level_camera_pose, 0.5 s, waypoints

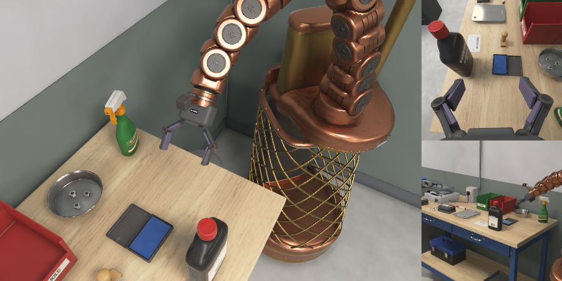R -66 592 446, -32 66 -68, -91 0 42, 96. Camera 1706, 0 77 64, 100 0 0
R484648362468566432409500542096

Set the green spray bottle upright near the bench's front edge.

R466642386475568431406499533096
